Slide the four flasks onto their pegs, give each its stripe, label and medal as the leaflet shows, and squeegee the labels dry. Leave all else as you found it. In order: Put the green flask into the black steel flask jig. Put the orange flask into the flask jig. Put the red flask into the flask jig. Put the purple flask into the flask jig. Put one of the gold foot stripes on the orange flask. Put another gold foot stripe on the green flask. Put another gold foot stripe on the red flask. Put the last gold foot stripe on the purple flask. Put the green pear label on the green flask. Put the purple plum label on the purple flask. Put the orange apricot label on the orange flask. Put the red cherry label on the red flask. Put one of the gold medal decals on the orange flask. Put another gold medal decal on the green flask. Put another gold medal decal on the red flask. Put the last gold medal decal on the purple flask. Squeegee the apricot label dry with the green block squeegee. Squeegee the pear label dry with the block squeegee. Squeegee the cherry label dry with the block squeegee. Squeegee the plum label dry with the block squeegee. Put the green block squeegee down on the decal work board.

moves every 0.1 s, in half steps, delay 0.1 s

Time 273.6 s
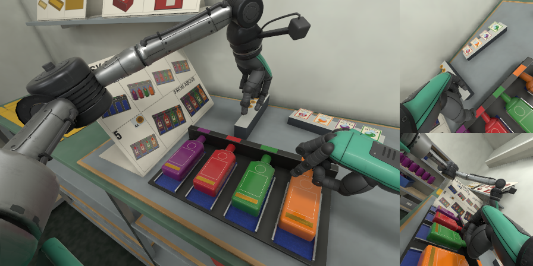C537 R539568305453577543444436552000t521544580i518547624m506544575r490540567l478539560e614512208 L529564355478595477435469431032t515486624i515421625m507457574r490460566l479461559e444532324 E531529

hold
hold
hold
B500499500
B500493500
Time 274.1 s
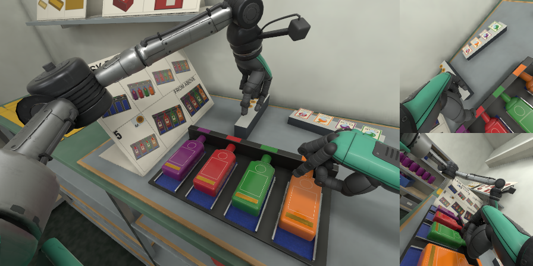C537 R539568305453577543444436552000t521544580i518547624m506544575r490540567l478539560e614511208 L529564355478595477435469431032t515486624i515421625m507457574r490460566l479461559e444532324 E532529

B500482500
B501470500
B501459499
B501451499
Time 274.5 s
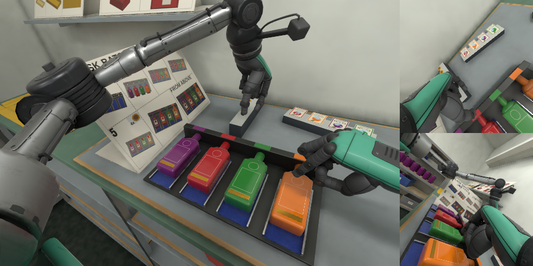C537 R540568304453577543443436552000t521544580i518547624m506544575r490540567l478539560e616511207 L529564355479595477435469431032t515486624i515421625m507457574r490460566l479461559e445532324 E531529

B501445500
B501443500
B501443499
B501445499
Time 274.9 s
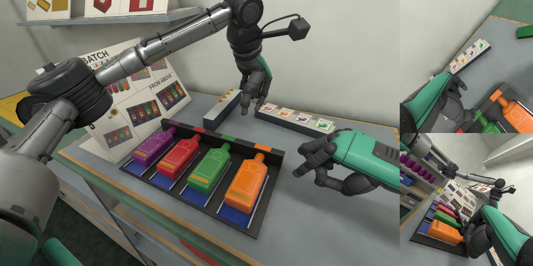C537 R539568305453577543444436552000t521544580i518547624m506544575r490540567l478539560e614511208 L529564355478595477435469431032t515486624i515421625m507457574r490460566l479461559e444532325 E531529

B501449500
R498500500 B501457500
B501468500
B500480500
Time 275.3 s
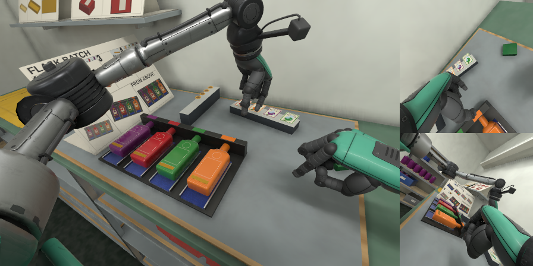C537 R539568305453577543444436552000t521544580i518547624m506544575r490540567l478539560e613511208 L528564355478595478435469431032t515486624i515421625m507457574r490460566l479461559e443532325 E532529

B500491500
hold
hold
hold
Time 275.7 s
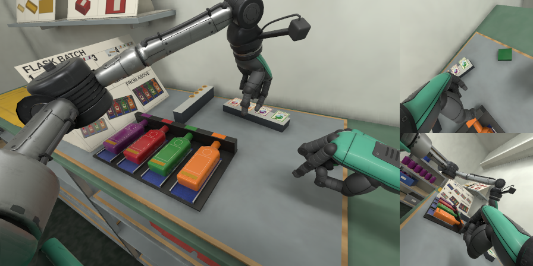C537 R539568305453577543444436552000t521544580i518547624m506544575r490540567l478539560e614511208 L529564355478595477435469431032t515486624i515421625m507457574r490460566l479461559e444532325 E532529

hold
hold
L498498500
R498498500e500502498 L498498500e500504502
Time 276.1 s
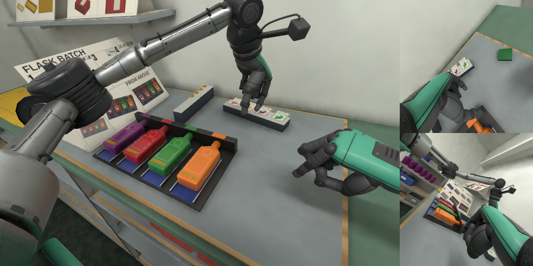C537 R539569305453577543444436552000t521544580i518547624m506544575r490540567l478539560e614511208 L529564355478595477435469431032t515486624i515421625m507457574r490460566l479461559e444532325 E532529

Re500504496 Le502508504
R500498500e500506496 L500498500e502514504
R500496500e498506494 Le504514506
Re498508494 L500496498e504516508
